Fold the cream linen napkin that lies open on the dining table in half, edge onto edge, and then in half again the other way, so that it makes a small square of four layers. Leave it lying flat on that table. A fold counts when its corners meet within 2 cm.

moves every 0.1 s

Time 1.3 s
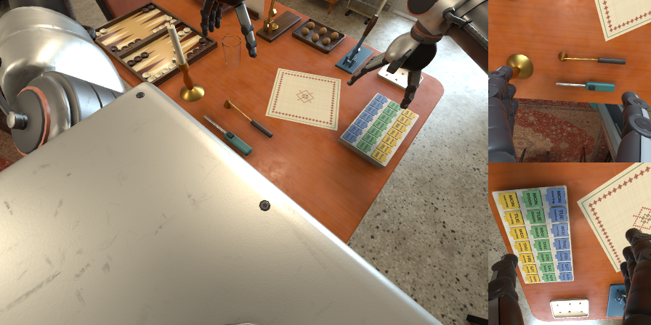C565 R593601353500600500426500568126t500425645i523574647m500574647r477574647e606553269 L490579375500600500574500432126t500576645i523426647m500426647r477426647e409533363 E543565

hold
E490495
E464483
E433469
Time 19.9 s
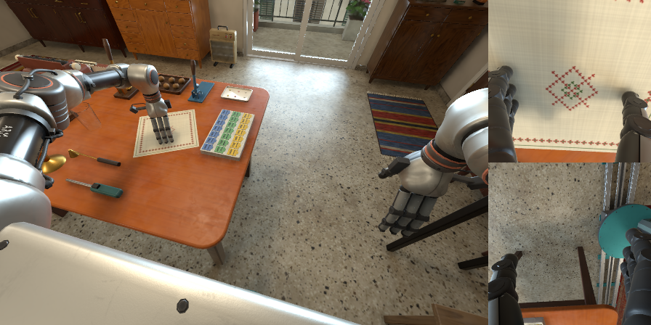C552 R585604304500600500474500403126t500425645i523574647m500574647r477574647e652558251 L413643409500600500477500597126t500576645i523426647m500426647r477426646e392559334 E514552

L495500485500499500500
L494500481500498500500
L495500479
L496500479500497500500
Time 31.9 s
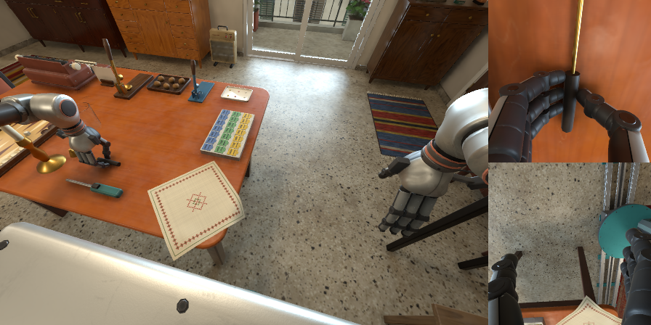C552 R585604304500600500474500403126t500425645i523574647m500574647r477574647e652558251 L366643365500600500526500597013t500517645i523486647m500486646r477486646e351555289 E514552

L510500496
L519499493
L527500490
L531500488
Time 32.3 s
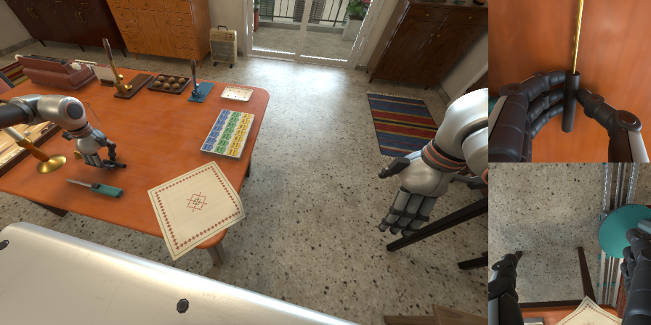C552 R585604304500600500474500403126t500425645i523574647m500574647r477574647e652558251 L374643362500600500526500597013t500517645i523486647m500486646r477486646e351555288 E514552

L531500488
L528500489
L524500491
L517500494
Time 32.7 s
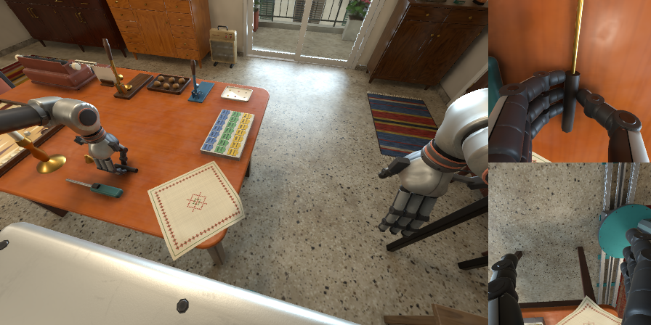C552 R585604304500600500474500403126t500425645i523574647m500574647r477574647e652558251 L386643357500600500526500597013t500517645i523486647m500486646r477486646e351555288 E514552

L510500497
L505500498
hold
hold
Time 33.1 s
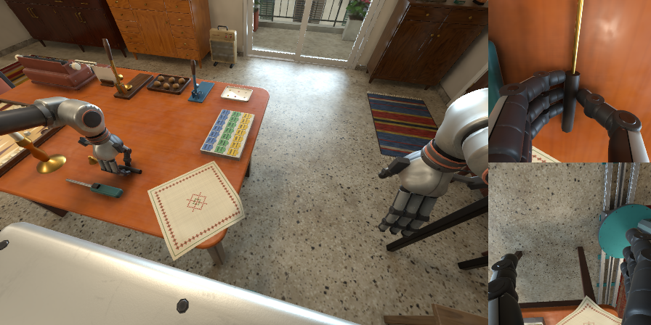C552 R585604304500600500474500403126t500425645i523574647m500574647r477574647e652558251 L389643356500600500526500597013t500517645i523486647m500486646r477486646e351555289 E514552

hold
Lt500493497i500504498m500504498r500504499
Lt500500501i500501500m500501500r500501500
Lt500501500i500499500m500499500r500499500
Lt500501500i500498500m500498500r500498500
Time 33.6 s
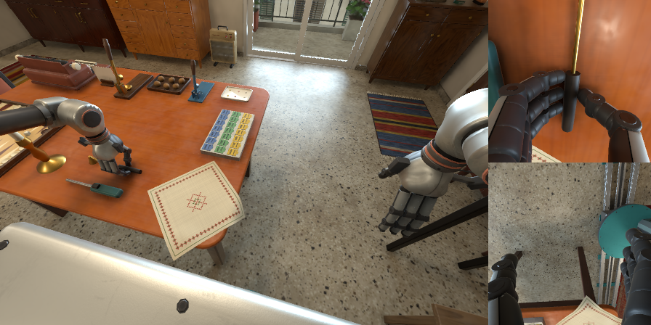C552 R585604304500600500474500403126t500425645i523574647m500574647r477574647e652558251 L389643356500600500526500597016t500519645i523485647m500485647r477485646e351555288 E514552

Lt500502499i500497500m500497500r500497500
Lt500502500i500497500m500497500r500497500
Lt500509500i500491500m500491500r500492500
Lt500514500i500486500m500486500r500486500
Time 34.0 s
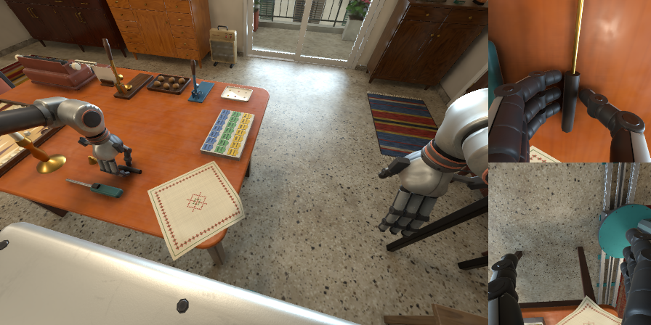C552 R585604304500600500474500403126t500425645i523574647m500574647r477574647e652558251 L389643356500600500526500597025t500523645i523480647m500480647r477480646e351555288 E514552

Lt500518500i500482500m500482500r500482500
Lt500518500i500482500m500482500r500482500
hold
hold
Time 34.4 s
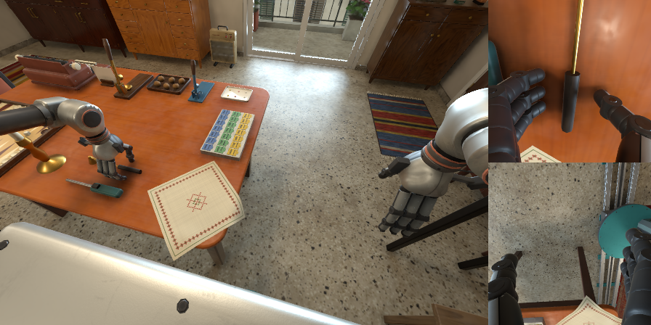C552 R585604304500600500474500403126t500425645i523574647m500574647r477574647e652558251 L389643356500600500526500597062t500540645i523461647m500461647r477461646e351555288 E514552

hold
Lr500498500
L500496500
L500488500
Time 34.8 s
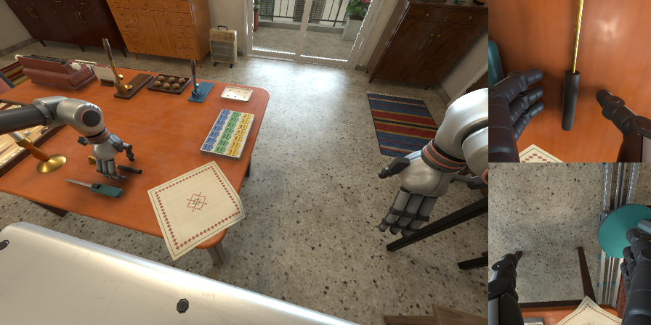C552 R585604304500600500474500403126t500425645i523574647m500574647r477574647e652558251 L389642356500600500526500597065t500543645i523460647m500460647r477459646e351555288 E514552

L500475500
L500460500
L502450500
L505448499
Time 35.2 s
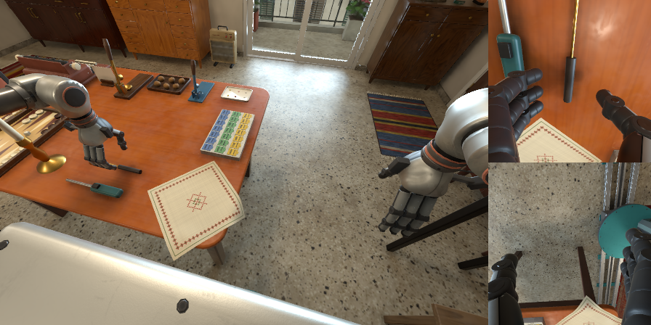C552 R585604304500600500474500403126t500425645i523574647m500574647r477574647e652558251 L389623356500600500526499597065t500543645i523460647m500459647r477459646e349554284 E514552

L516456496
L532470491
L544484488
L550494487
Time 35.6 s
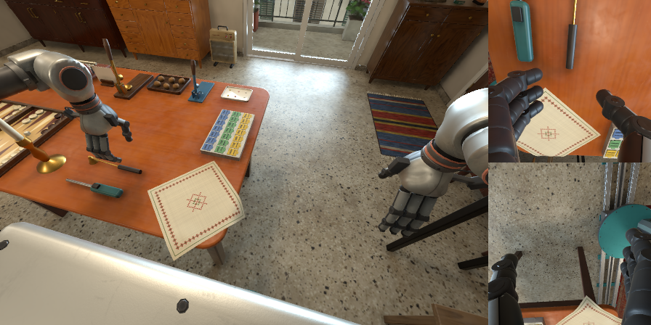C552 R585604304500600500474500403126t500425645i523574647m500574647r477574647e652558251 L404612352500600501526499597065t500543645i523460647m500459647r477459646e350552287 E514552

Re501500500 L551499486499499500500e511490525
L551500486
L551500487
L551501486
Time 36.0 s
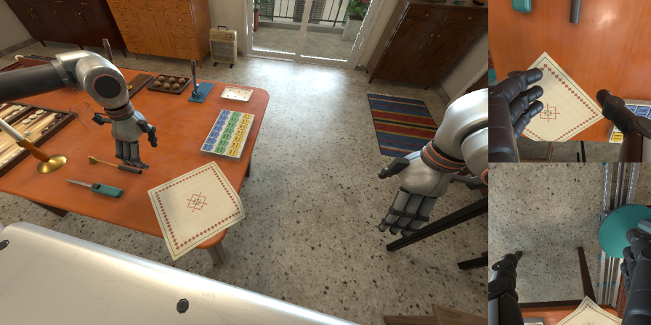C552 R585605304500600500474500403126t500425645i523574647m500574647r477574647e652558251 L427612346499600500525500597065t500543645i523460647m500459647r477459646e356548299 E514552

L546502487
L538503490e518491525
L527504493
L515505496
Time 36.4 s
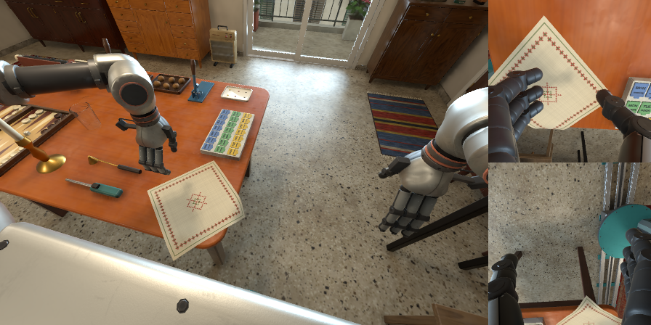C552 R585604304500600500474500403126t500425645i523574647m500574647r477574647e651558251 L442613342499600500525500597065t500543645i523460647m500459647r477459646e365544311 E514552

L507505498
hold
L500501500
hold
hold
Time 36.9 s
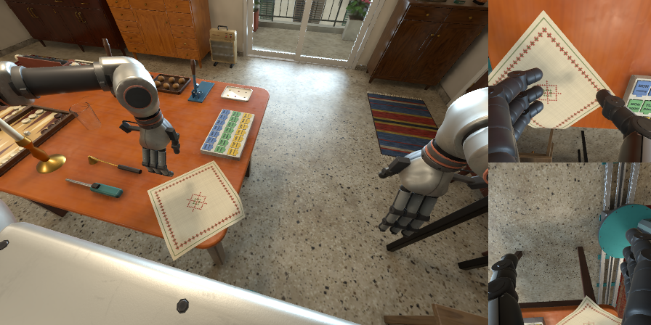C552 R585604304500600500474500403126t500425645i523574647m500574647r477574647e652558251 L443614341500600500525500597065t500543645i523460647m500459647r477459646e366544312 E514552

Lt500502500i500496500m500498500r500497501
Lt500510502i500485500m500490502r500486501
Lt500519503i500460496m500478502r500464498
Lt500527500i500449488m500472500r500454491
Lt500525498i500458486m500476498r500455483
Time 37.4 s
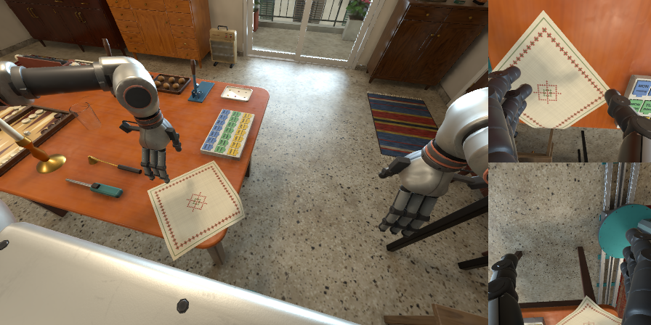C552 R585604304500600500474500403126t500425645i523574647m500574647r477574647e652558251 L443614341500600500525500597101t500558648i523425645m500440649r477428646e366545312 E514552

Li500478488r500475487
Li500488491r500485489
Li500493494r500492494
hold
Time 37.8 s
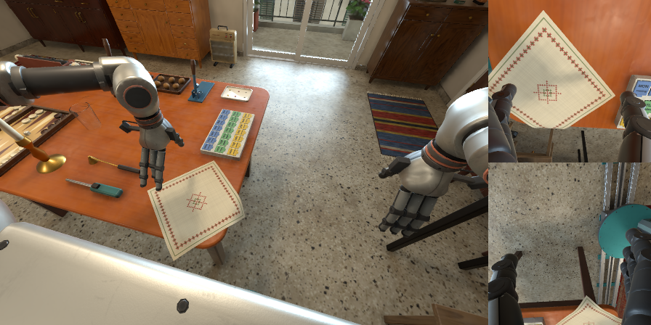C552 R585604304500600500474500403126t500425645i523574647m500574647r477574647e652558251 L443614341500600500525500597126t500574645i523399631m500426647r477400631e366545312 E514552

Ri500502499r500502499
Ri500510496r500510496 Li500498498
Ri500517491r500517491 Li500497497
Ri500516491r500516491
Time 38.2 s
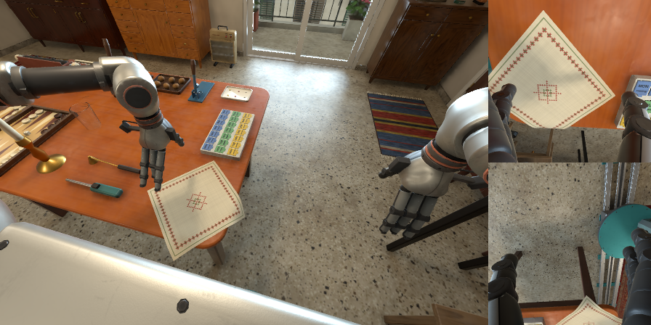C552 R585604304500600500474500403126t500425645i523582643m500574647r477582643e652558251 L443614341500600500525500597126t500575645i523400631m500426647r477397629e366545312 E514552

Ri500516490r500516490
Ri500515489r500515489
hold
hold
